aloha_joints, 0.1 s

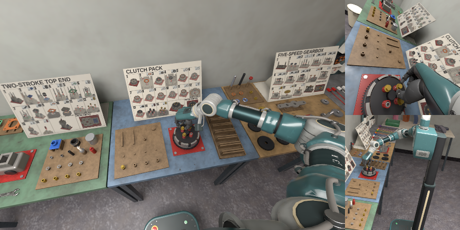R joints 49 55 -73 100 76 -42 -19, 504 -143 904, -1 -1 -100, 54 84 -2, 9, tips 15 30 124, 15 64 126, 6 44 73, -10 40 65, -22 40 58. Torso joints 815. Base. Head -11 53. Camera 126 -19 1528, 59 -11 -80, -19 -98 0
[0.860, 0.965, -1.275, 1.739, 1.325, -0.735, -0.336, 0.10, 0.015, 0.030, 0.124, 0.015, 0.064, 0.126, 0.006, 0.044, 0.073, -0.010, 0.040, 0.065, -0.022, 0.040, 0.058, 0.815, 0.000, 0.000, 0.000, -0.192, 0.924]

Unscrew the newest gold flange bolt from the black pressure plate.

[0.659, 0.946, -1.069, 1.858, 0.880, -0.815, 0.220, 0.10, 0.015, 0.029, 0.124, 0.015, 0.064, 0.126, 0.006, 0.044, 0.075, -0.010, 0.040, 0.065, -0.022, 0.040, 0.058, 0.814, 0.000, 0.000, 0.000, -0.193, 0.924]
